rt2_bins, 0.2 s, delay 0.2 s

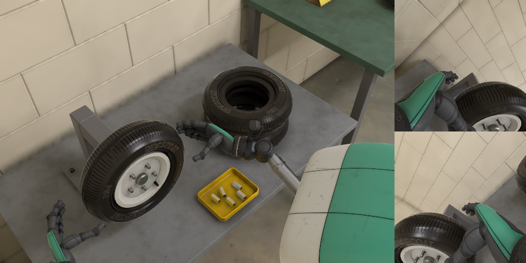R 595 -224 275, 49 87 1, 87 -49 0, 96, tips 15 -21 118, 21 115 119, 4 115 120, -13 116 116, -28 113 96. L 648 124 274, 19 -98 -1, -98 -19 1, 96, tips 15 21 118, 21 -115 119, 4 -115 120, -13 -116 117, -28 -113 96. Base. Camera 25 358 1208, 45 -50 -74, -77 -64 -4

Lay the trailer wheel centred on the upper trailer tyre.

0 134 141 128 128 128 128 0 128 128 128 128 128 128 128 128 128 128 128 128 128 128 128 130 113 126 128 128 128 0 128 128 128 128 128 128 128 128 128 128 128 128 128 128 128 128 128 128
